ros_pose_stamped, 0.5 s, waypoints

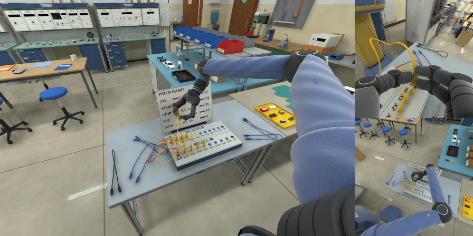R 737 -305 231, -38 75 -54, 88 48 6, 3, tips 0 -12 159, 15 10 159, -15 15 162. Base. Head -23 38. Camera 137 -42 748, 72 -30 -62, -39 -92 0
pose: {position: {x: 0.7368, y: -0.3052, z: 0.2312}, orientation: {x: -0.436, y: -0.761, z: -0.265, w: 0.400}}
gripper: {position: 0.0026}
thumb: {thumb_x: 0.0000, thumb_y: -0.0125, thumb_z: 0.1586}
index: {index_x: 0.0152, index_y: 0.0105, index_z: 0.1589}
middle: {middle_x: -0.0152, middle_y: 0.0147, middle_z: 0.1616}
base: {forward: 0.0000, left: 0.0000, turn_left: 0.000}
head: {pan: -0.401, tilt: 0.665}

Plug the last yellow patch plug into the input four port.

pose: {position: {x: 0.7346, y: -0.4161, z: 0.1747}, orientation: {x: -0.524, y: -0.569, z: -0.444, w: 0.453}}
gripper: {position: 0.0000}
thumb: {thumb_x: 0.0000, thumb_y: 0.0012, thumb_z: 0.1495}
index: {index_x: 0.0152, index_y: 0.0018, index_z: 0.1539}
middle: {middle_x: -0.0152, middle_y: -0.0006, middle_z: 0.1533}
base: {forward: 0.0000, left: -0.0001, turn_left: 0.000}
head: {pan: -0.404, tilt: 0.665}
